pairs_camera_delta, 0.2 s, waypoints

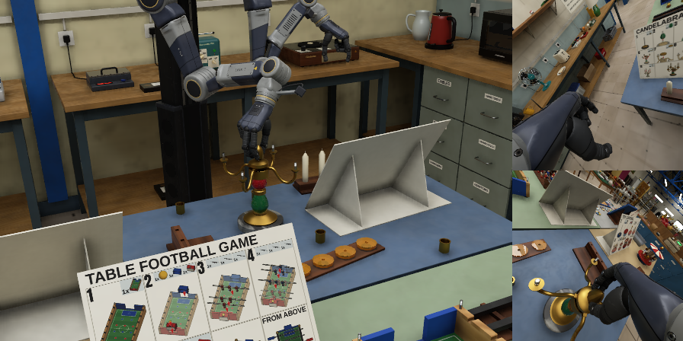R 7 -50 1612, 4 92 39, -61 33 -72, 20, tips 13 29 124, 23 64 125, 6 64 124, -10 43 56, -22 42 51. L 295 -410 2096, 3 92 38, -96 -8 28, 43, tips 15 -7 124, 15 -87 126, 6 -44 74, -10 -40 66, -21 -39 60. Base. Camera 811, -3 -92 -39

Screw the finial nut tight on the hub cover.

R: position x=+1 y=+0 z=-1 rotation rx=+0.6 ry=+19.8 rz=+8.4 grip=-15 thumb thumb_x=+4 thumb_y=+18 thumb_z=-5 index index_x=+0 index_y=-8 index_z=-2 middle middle_x=+1 middle_y=-7 middle_z=-2 ring ring_x=+0 ring_y=+0 ring_z=+0 little little_x=+1 little_y=-1 little_z=+1 | L: position x=+0 y=+0 z=+0 thumb thumb_x=+0 thumb_y=+0 thumb_z=+0 index index_x=+0 index_y=+0 index_z=+0 middle middle_x=+0 middle_y=+0 middle_z=+0 ring ring_x=+0 ring_y=+0 ring_z=+0 little little_x=+0 little_y=+0 little_z=+0 | base forward=+0 left=+0 turn_left=+0.0
